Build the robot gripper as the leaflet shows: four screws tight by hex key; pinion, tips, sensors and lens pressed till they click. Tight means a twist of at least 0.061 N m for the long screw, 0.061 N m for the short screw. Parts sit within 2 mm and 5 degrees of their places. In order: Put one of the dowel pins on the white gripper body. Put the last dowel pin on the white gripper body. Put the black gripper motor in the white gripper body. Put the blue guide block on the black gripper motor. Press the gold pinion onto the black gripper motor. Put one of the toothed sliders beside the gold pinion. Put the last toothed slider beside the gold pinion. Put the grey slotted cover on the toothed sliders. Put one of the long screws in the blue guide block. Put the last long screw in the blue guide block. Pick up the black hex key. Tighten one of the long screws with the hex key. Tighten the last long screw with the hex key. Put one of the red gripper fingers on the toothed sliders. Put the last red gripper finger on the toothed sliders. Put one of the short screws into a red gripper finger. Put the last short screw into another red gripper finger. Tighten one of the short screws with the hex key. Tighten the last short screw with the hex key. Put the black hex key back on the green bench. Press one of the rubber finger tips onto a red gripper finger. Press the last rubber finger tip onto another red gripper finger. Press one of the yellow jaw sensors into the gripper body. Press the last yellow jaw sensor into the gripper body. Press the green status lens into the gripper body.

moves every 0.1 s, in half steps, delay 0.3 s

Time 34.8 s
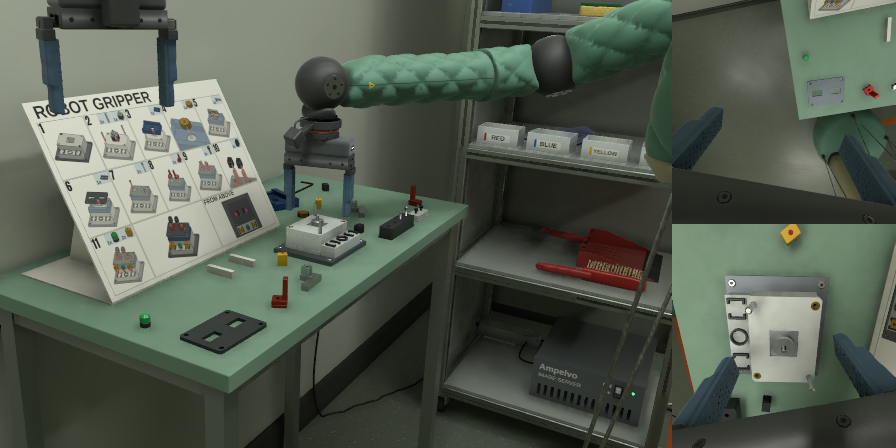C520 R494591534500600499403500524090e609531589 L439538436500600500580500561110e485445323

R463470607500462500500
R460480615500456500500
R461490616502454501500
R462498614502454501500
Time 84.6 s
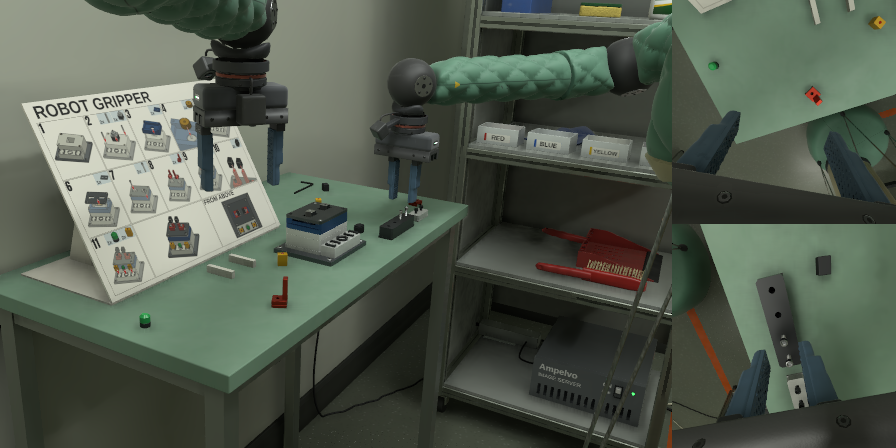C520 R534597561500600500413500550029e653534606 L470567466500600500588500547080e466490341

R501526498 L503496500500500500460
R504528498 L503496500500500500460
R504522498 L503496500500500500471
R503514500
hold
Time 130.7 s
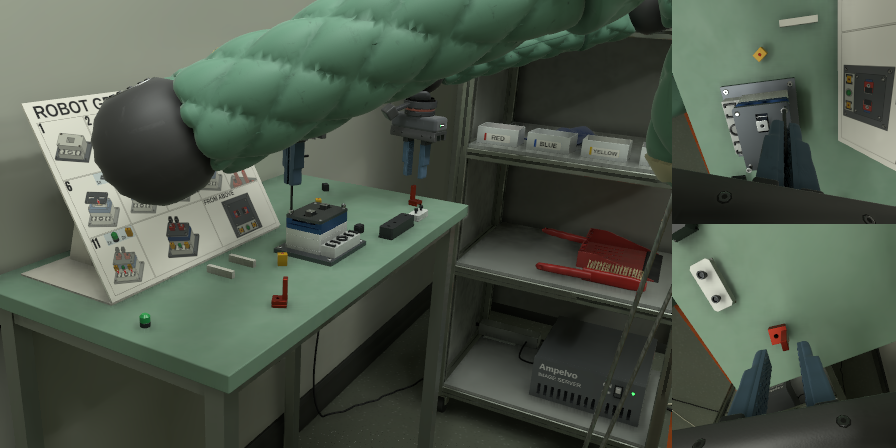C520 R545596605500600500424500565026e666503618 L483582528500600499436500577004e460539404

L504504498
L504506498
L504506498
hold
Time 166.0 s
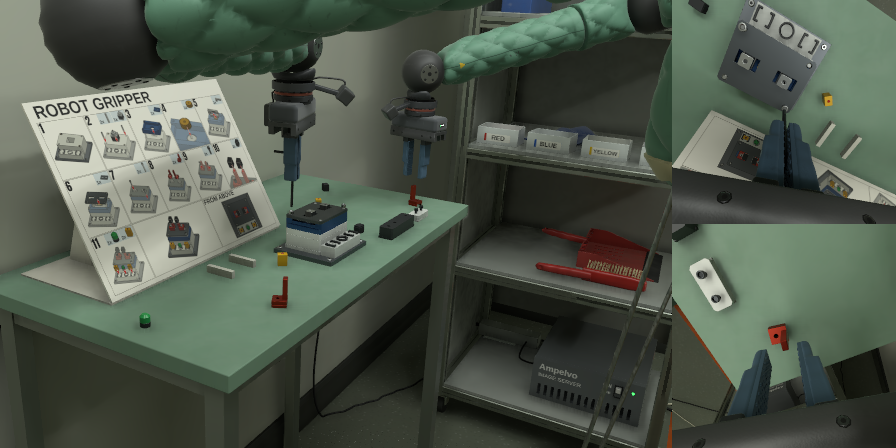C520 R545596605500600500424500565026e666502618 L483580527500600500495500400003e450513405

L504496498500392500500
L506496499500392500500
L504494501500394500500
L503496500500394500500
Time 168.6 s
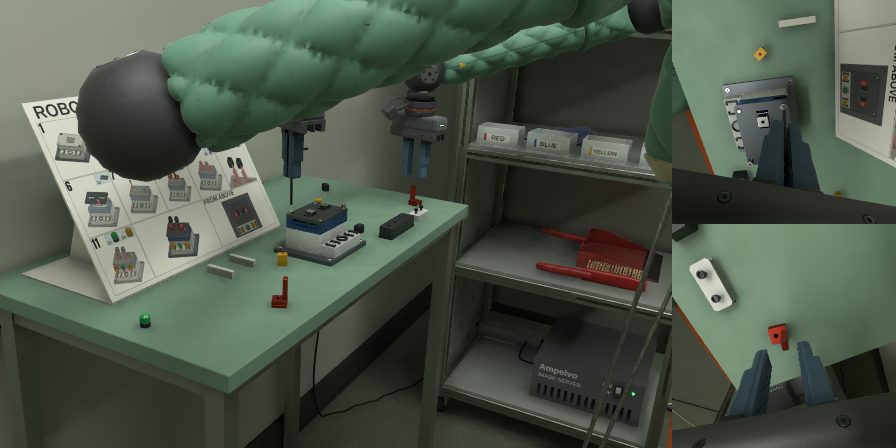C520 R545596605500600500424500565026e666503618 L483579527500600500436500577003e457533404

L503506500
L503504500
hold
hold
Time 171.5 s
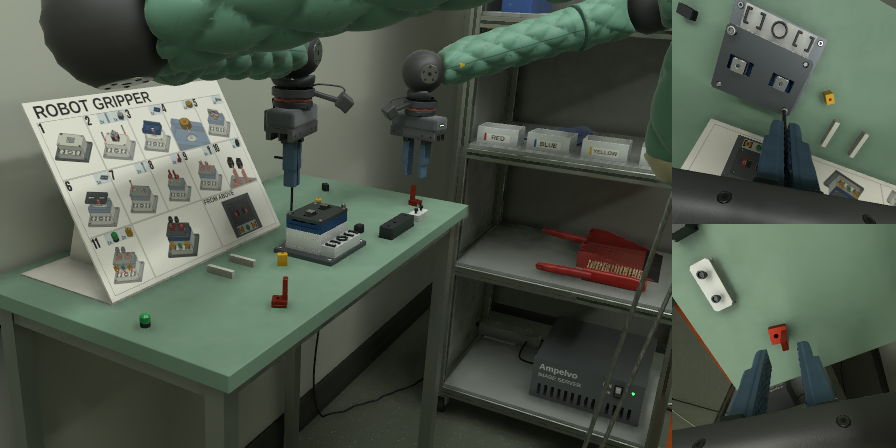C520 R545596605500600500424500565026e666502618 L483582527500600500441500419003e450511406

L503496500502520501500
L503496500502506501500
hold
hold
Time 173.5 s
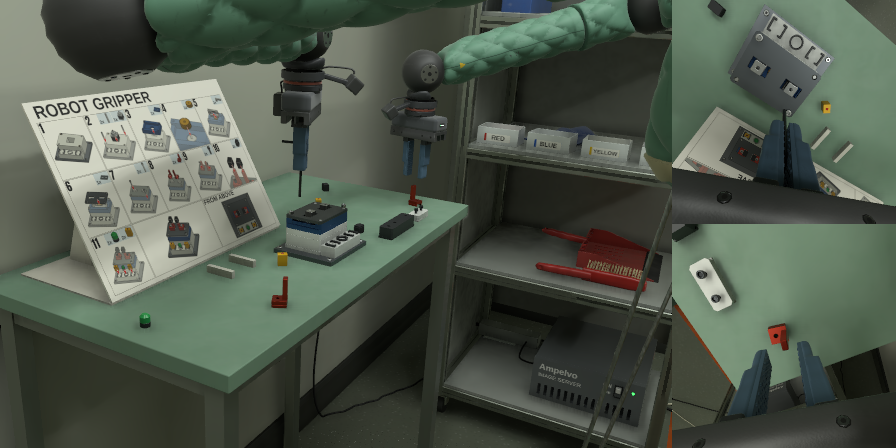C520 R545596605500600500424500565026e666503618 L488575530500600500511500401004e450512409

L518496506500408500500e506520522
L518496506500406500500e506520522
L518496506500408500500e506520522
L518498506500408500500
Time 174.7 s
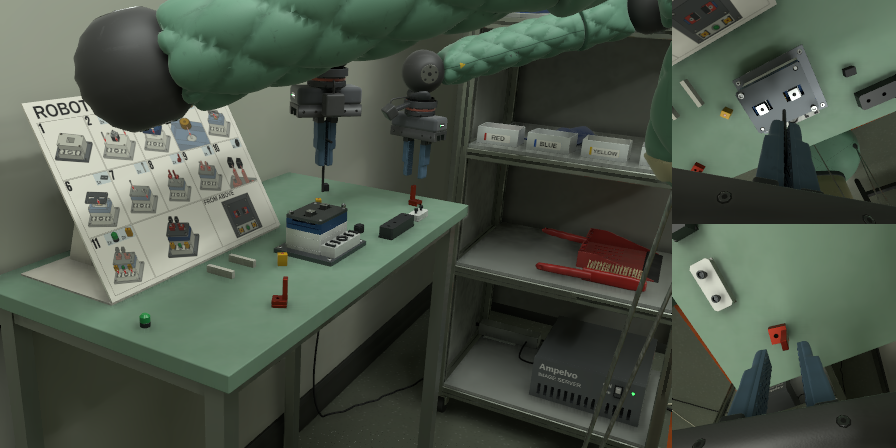C520 R545596605500600500424500565026e666502618 L497574534500600500586500551004e454525415

L520498507500408500500e515532524
L520498507500408500500e515532524
L522502507500410500500e516534525
L521500508500418500500e515532524
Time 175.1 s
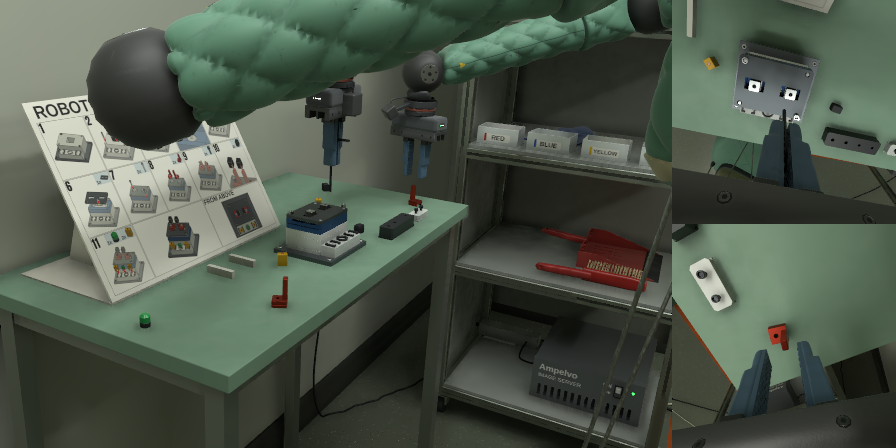C520 R545596605500600500424500565026e666502618 L500574535500600500534500594004e456530418

L518504506500432500500
L515504506502446501500
L510510503499464502500
L506512499499482502500
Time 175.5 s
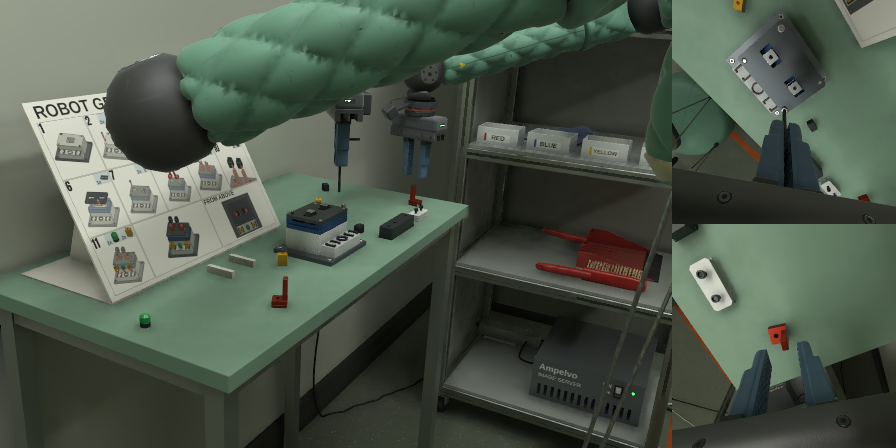C520 R545596605500600500424500565026e666503618 L504575537500600500471500596004e459537421

L503508500500492500500
hold
hold
hold
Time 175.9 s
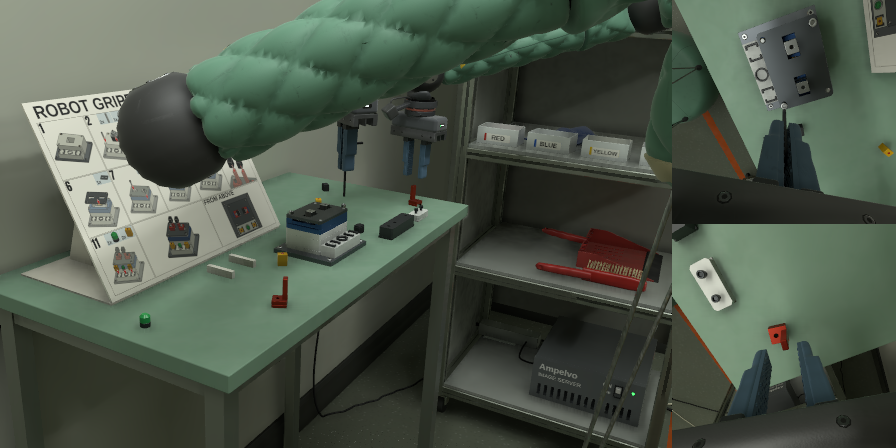C520 R545596605500600500424500565026e666503618 L506578538500600500449500586004e460540421

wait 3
L501504498
L501512498
L501514498
L501510498
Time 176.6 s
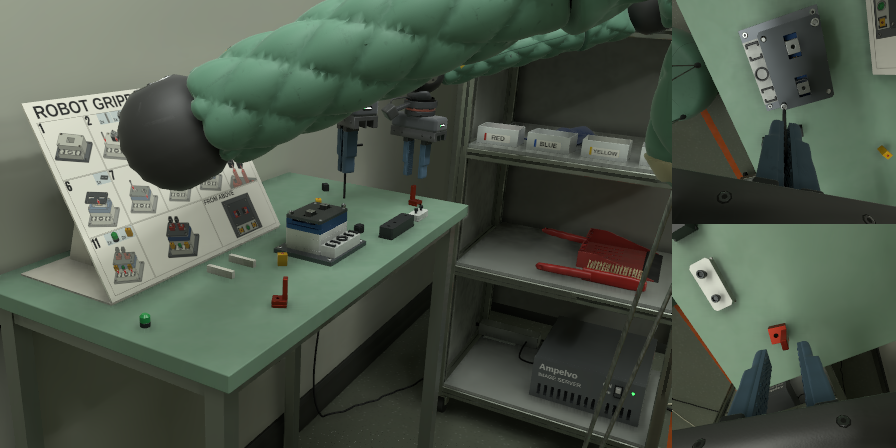C520 R545596605500600500424500565026e666503618 L506579538500600500449500586004e461540421

L503506500
L503504500
hold
L501500498
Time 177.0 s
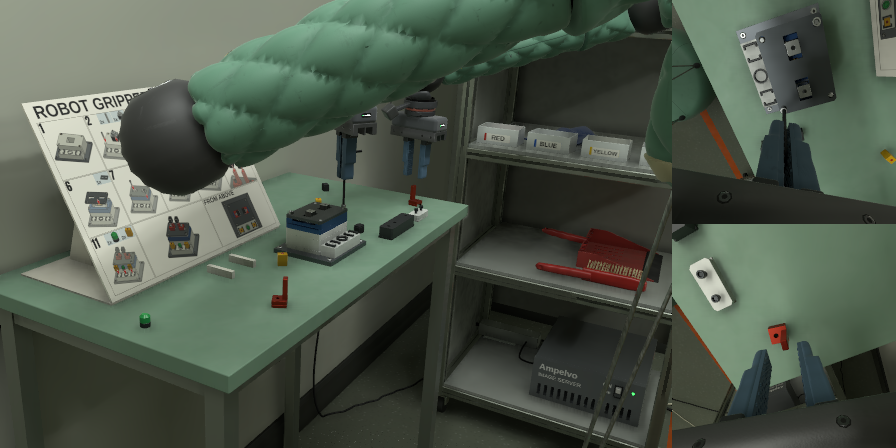C520 R545596605500600500424500565026e666502618 L506581538500600500449500586004e461541421

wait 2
L501498498500546500500
L501498498500594500500e487470510
L503498500500612500500
L501498498500612500500
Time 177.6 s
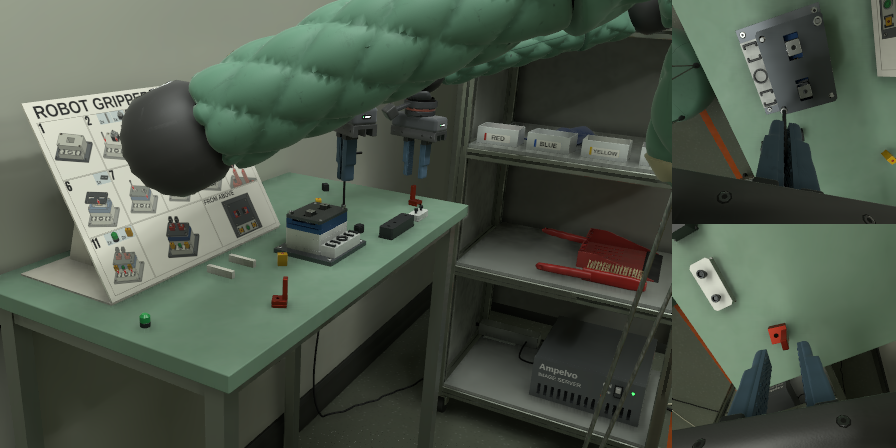C520 R545596605500600500424500565026e666503618 L506581538500600500461500592003e461540421

L501496498500612500500
L502496497502612501500e489470512
L501498498502610501500
L501498498500614500500
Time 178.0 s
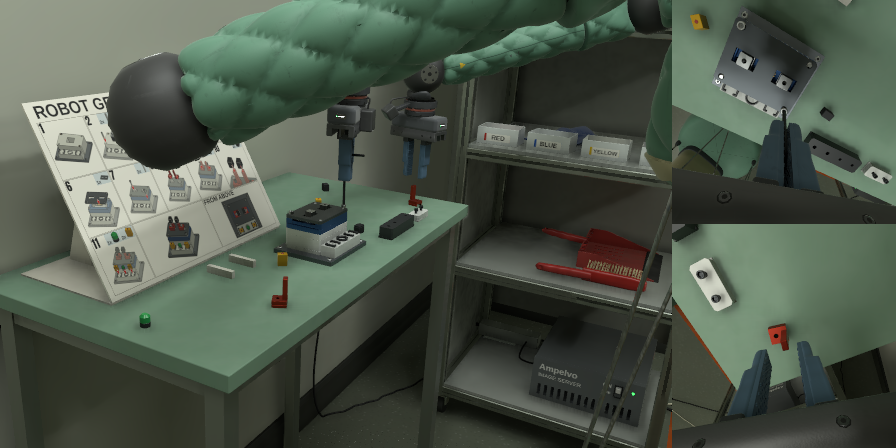C520 R545596605500600500424500565026e666502618 L506581537500600500544500590003e457533421

L501496498499612502500
L501496498499610502500e491472516
L501496498499612502500
L501496498500614500500
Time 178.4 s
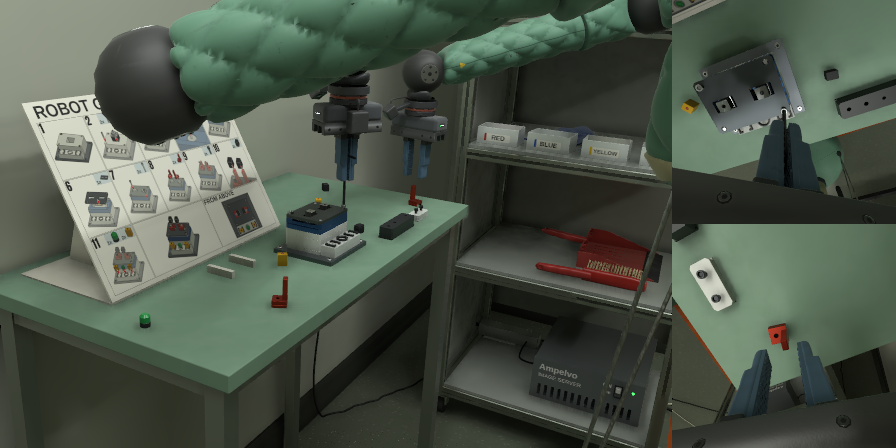C520 R545596605500600500424500565026e666502618 L506581537500600500599500517003e455527422

L501496498500612500500
L501496498499612502500e494476518
L500496500500612503500
L502496501499614502500
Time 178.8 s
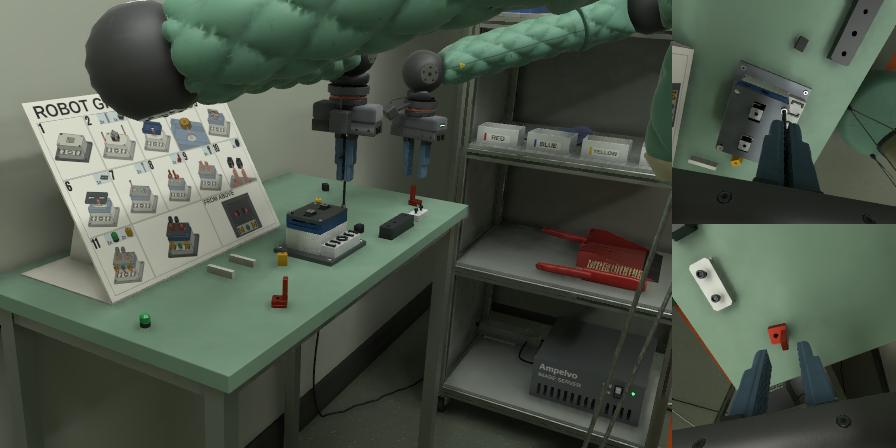C520 R545596605500600500424500565026e666502618 L506582537501600500584500446003e453521422

L502496501499614502500
L502496501500612500500e495478516
L500496500502612501500
L503496500502610501500
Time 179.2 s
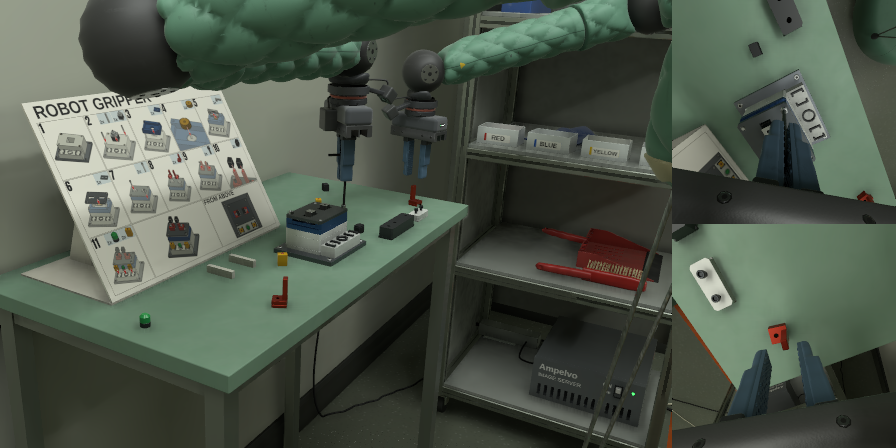C520 R545596605500600500424500565026e666502618 L505582538500600499503499400003e452516424

L503496500502612501500
L502496501500614500500e497478518
L502496501500614500500
L503496500502614501500
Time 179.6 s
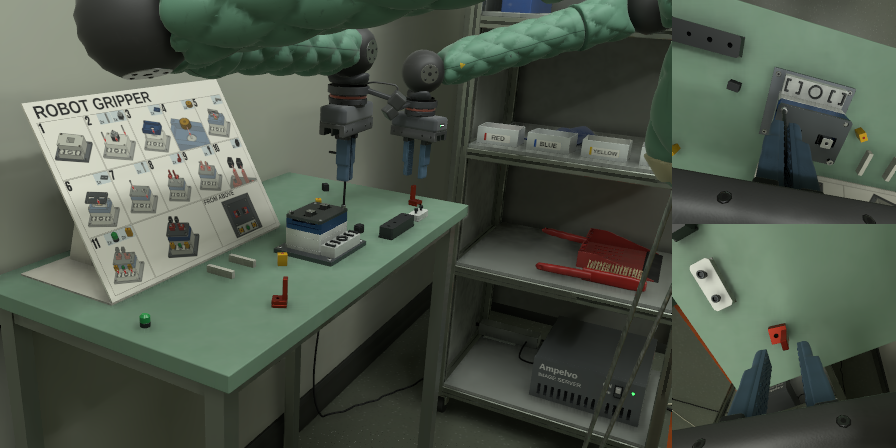C520 R545596605500600500424500565026e666503618 L506582538500600500436500423003e450511425

L503496500502612501500
L503496500502578501500
L503496500500542500500
L503496500500514500500
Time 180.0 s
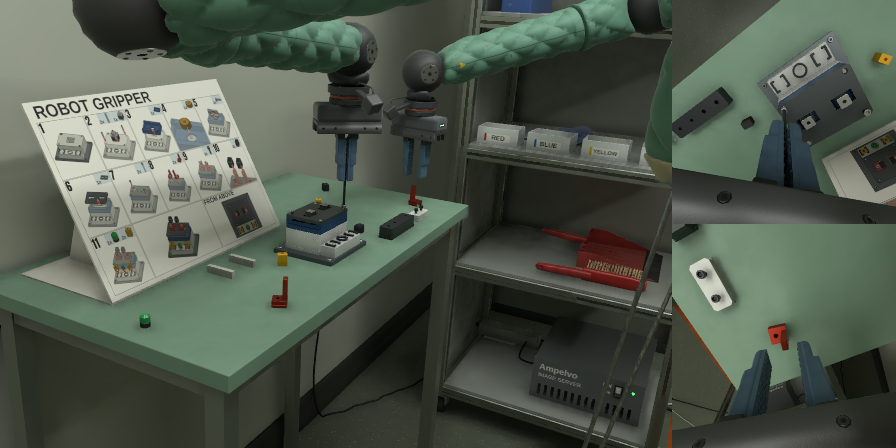C520 R545596605500600500424500565026e666503618 L506582538500600500400500497003e450507426

hold
L503496500502500501500
hold
hold
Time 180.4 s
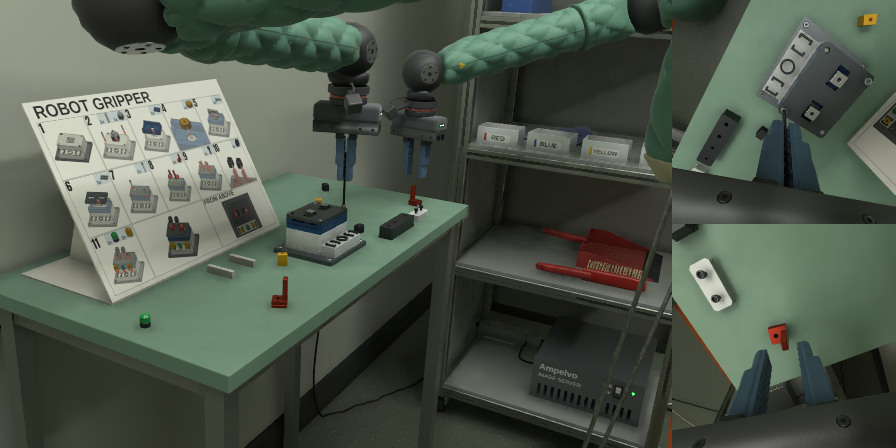C520 R545596605500600500424500565026e666503618 L506582538500600500401500516003e450506426

L503492500500488500500e502500511
L501486498500470500500e502496511
L501484498500440500500
L503488500502410501500
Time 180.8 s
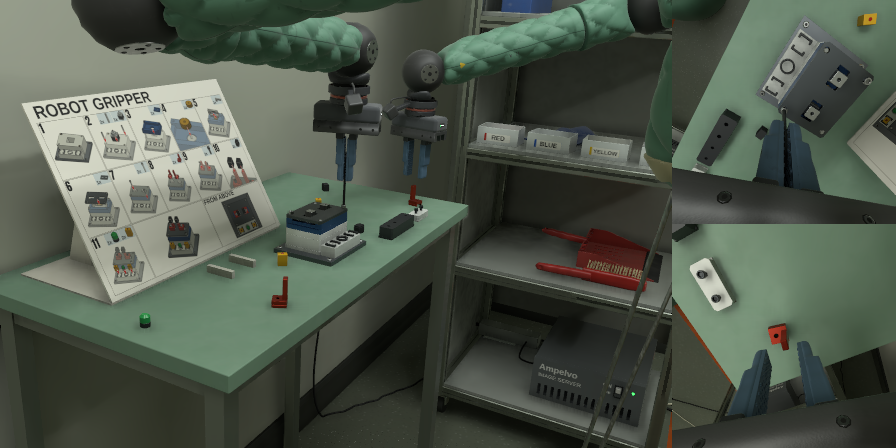C520 R545596605500600500424500565026e666502618 L506581538500600500401500512003e449506426

L503494500500396500500
L501494498500390500500
L501496498499388502500e505522506
L504498498499386502500
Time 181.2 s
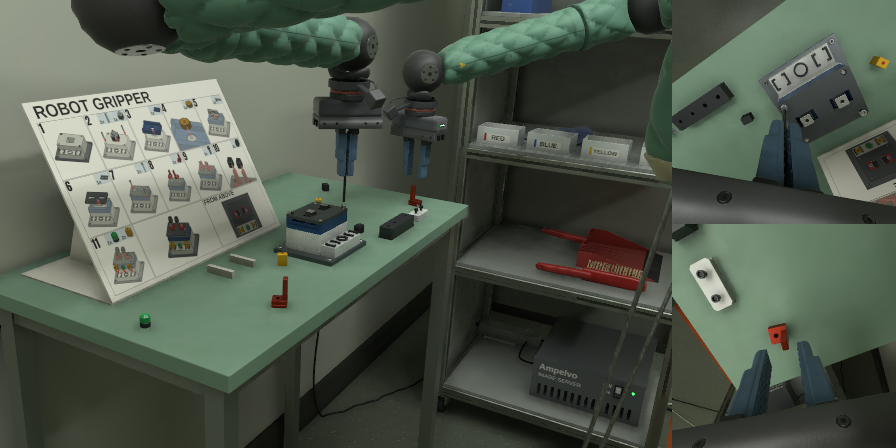C520 R545596605500600500424500565026e666502618 L506579538500600500411500455003e450508425

L503496500500388500500
L501496498500388500500e506522505
L501494498502388501500
L504496498502388501500
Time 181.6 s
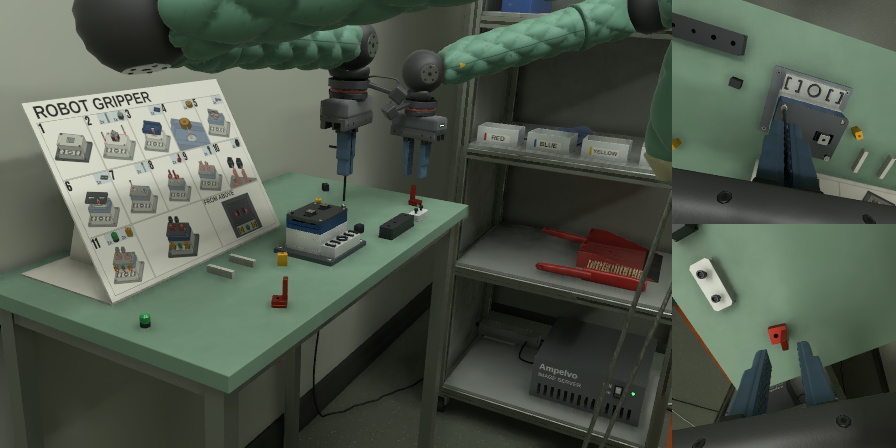C520 R545596605500600500424500565026e666502618 L506579538500600500475500403003e451512424

L504498498500386500500e507524508
L503496500500386500500
L503496500500388500500
L503496500500386500500
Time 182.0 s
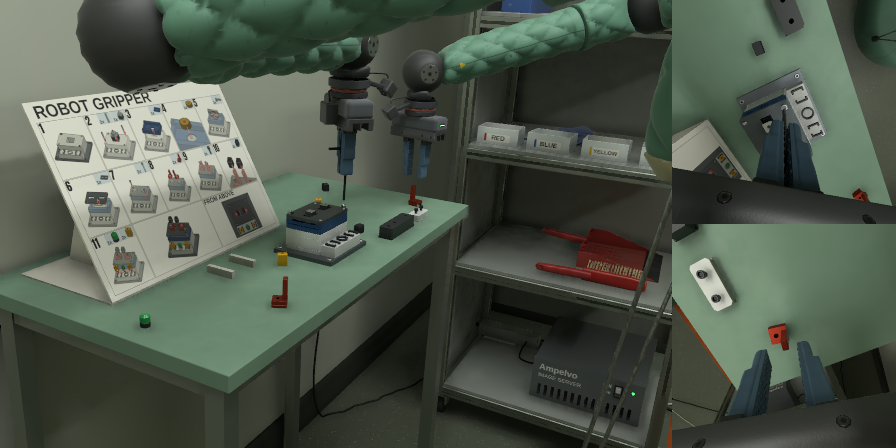C520 R545596605500600500424500565026e666502618 L505579537500600500565500424003e452516423

L503496500500386500500
L503496500500388500500e510526507
L504498498500388500500
L503496500500388500500
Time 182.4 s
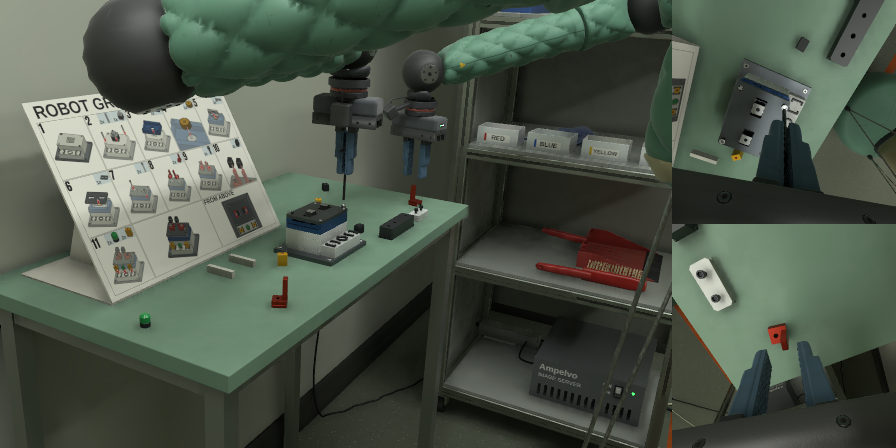C520 R545596605500600500424500565026e666502618 L506578537500600500599500488003e453522422

L503496500500388500500e511528508
L503496500500388500500
L503496500502386501500
L503496500502390501500e512530507
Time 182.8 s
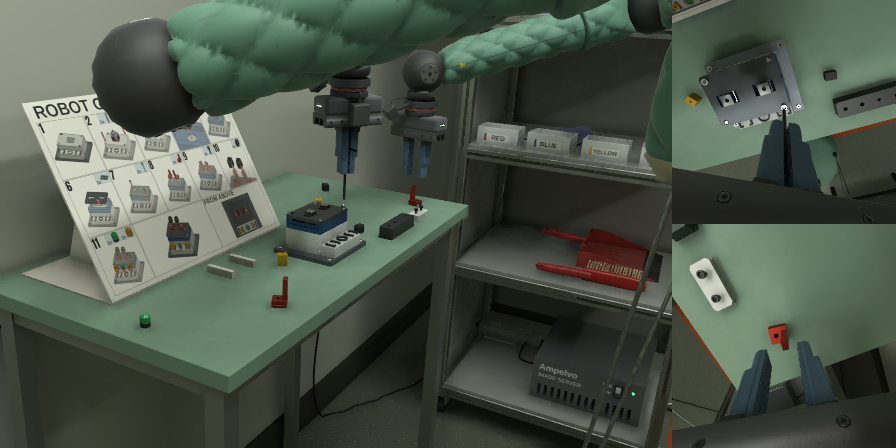C520 R545596605500600500424500565026e666502618 L506578538500600500567500575003e455527422

L503496500500390500500
L503496500500394500500
L503498500500402500500e514528508
L503498500500434500500
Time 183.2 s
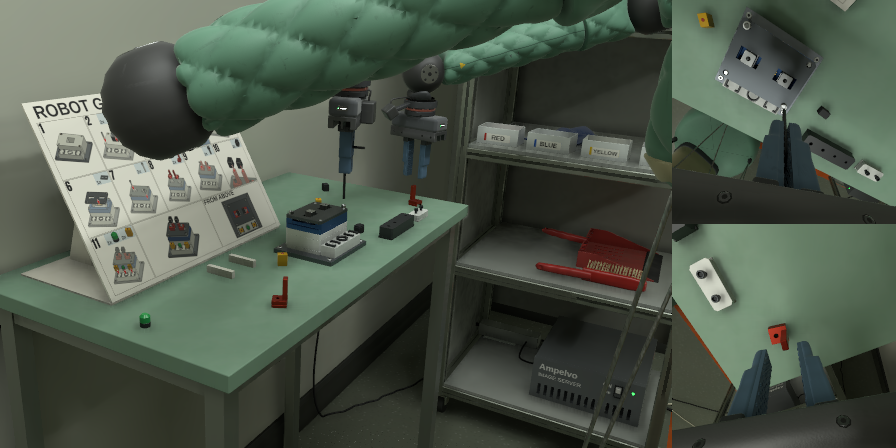C520 R545596605500600500424500565026e666503618 L506578538500600500500500600003e457533421

L501496498499470502500
hold
hold
hold
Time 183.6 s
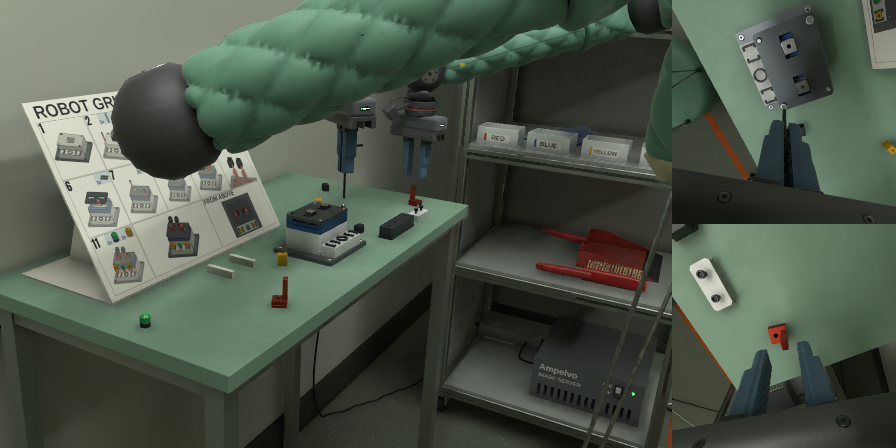C520 R545596605500600500424500565026e666502618 L506578538500600500452500588003e459537421

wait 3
L503506500
L503514500
L503514500
L503510500
L503506500
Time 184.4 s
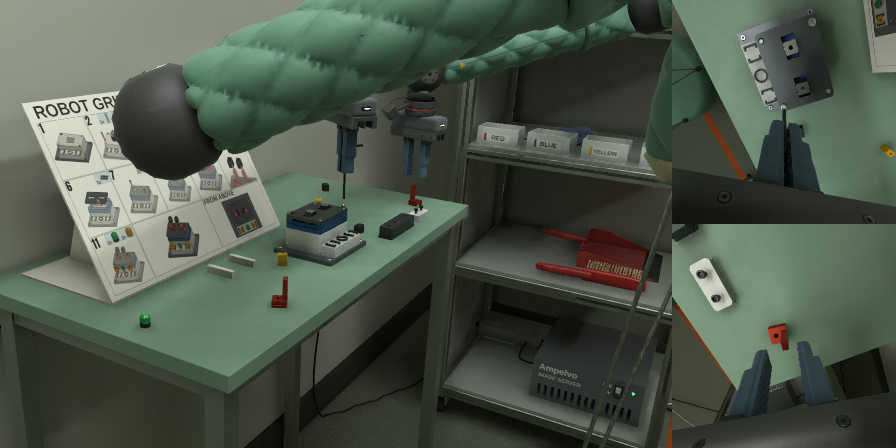C520 R545596605500600500424500565026e666502618 L506579538500600500452500588003e460538421

L501504498
hold
L501500498
hold
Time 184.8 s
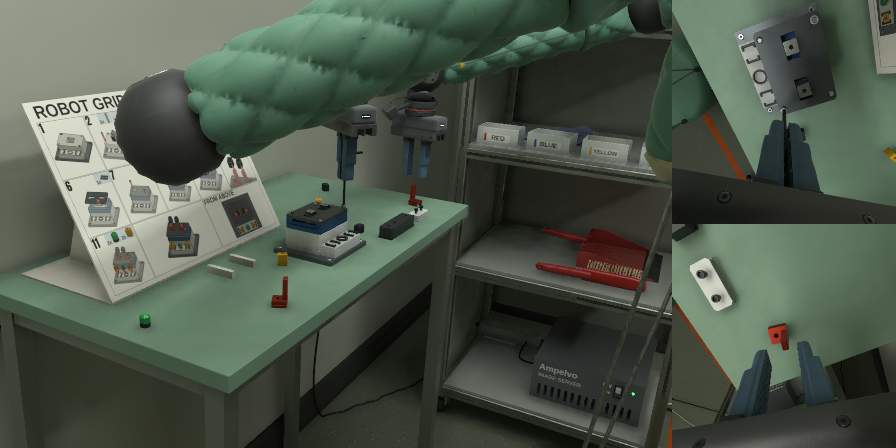C520 R545596605500600500424500565026e666502618 L506582538500600500452500588003e460538421

hold
L503500500500546500500
L503498500500594500500
L501498498500612500500e486468509
L501498498500614500500
L502498497500614500500
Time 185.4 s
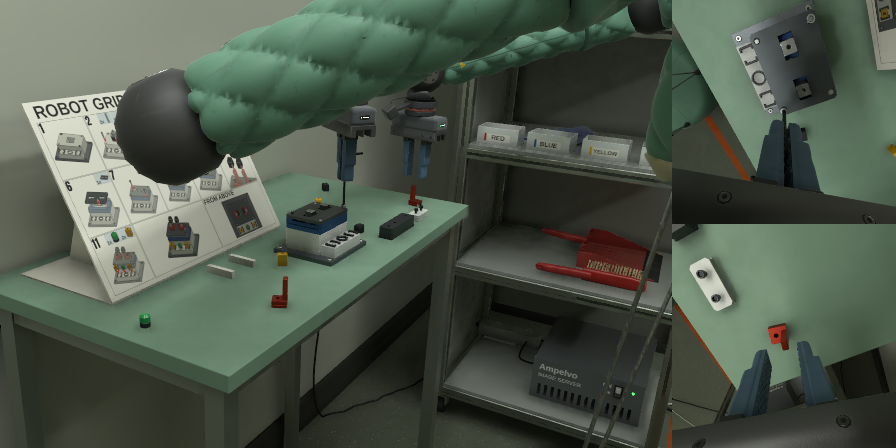C520 R545596605500600500424500565026e666502618 L506582538500600500473500596003e459536421

L504498498500612500500
L501498498500612500500e490472513
L501498498500614500500
L501498498500612500500
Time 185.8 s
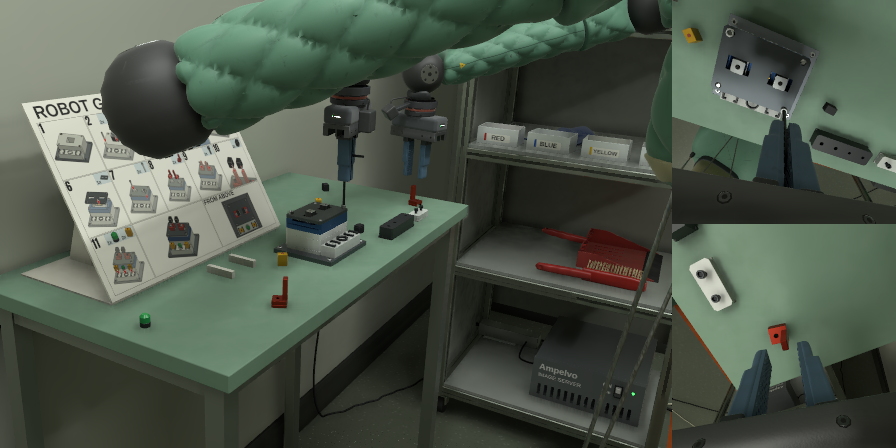C520 R545596605500600500424500565026e666503618 L506582537500600500563500578003e456530421

L501498498499614502500e492474514
L501498498499614502500
L501498498500614500500
L501498498500612500500
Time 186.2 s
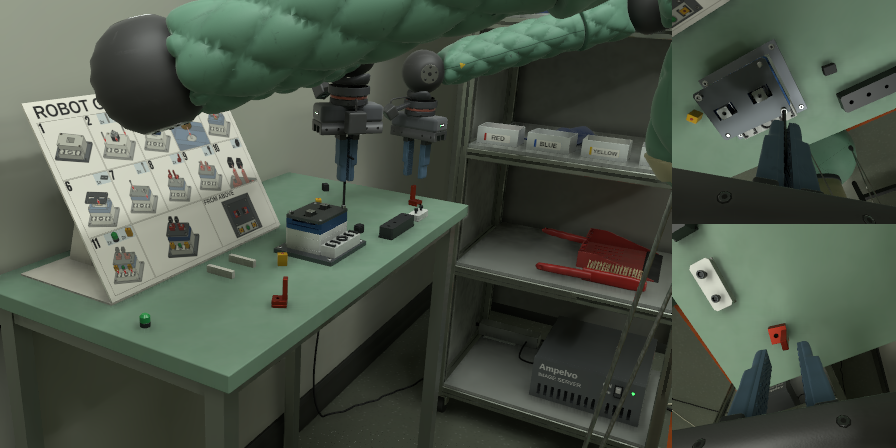C520 R545596605500600500424500565026e666502618 L506582537500600500599500514003e454523422

L500498500499612502500e495480516
L502498501499610502500
L502498501499614502500
L502498501502614501500e495476516
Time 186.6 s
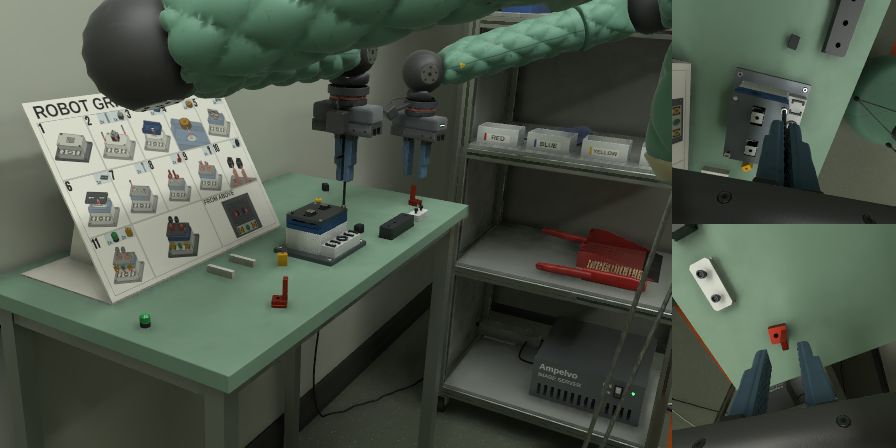C520 R545596605500600500424500565026e666502618 L506582537500600500576500435003e452518423

L500498500502612501500
L502498501502612501500
L502498501500610503500
L502498501500614500500
